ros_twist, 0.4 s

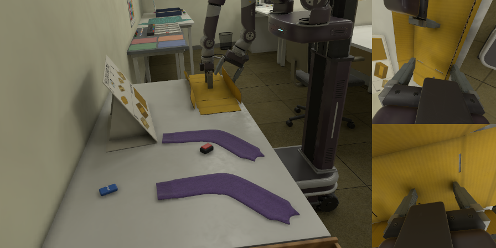R 471 -97 15, 1 0 -100, -1 -100 0, 92. L 408 45 91, 51 0 -86, -86 -1 -51, 91. Base. Camera 673 1447 556, -3 -89 -45, -99 8 -8

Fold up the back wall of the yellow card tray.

right_twist: {linear: {x: 0.000, y: 0.000, z: 0.000}, angular: {x: 0.00, y: 0.00, z: 0.00}}
right_gripper: {position: 0.092}
left_twist: {linear: {x: -0.103, y: 0.066, z: 0.025}, angular: {x: -0.01, y: 0.36, z: 0.00}}
left_gripper: {position: 0.053}
cmd_vel: {linear: {x: 0.000, y: 0.000}, angular: {z: 0.000}}
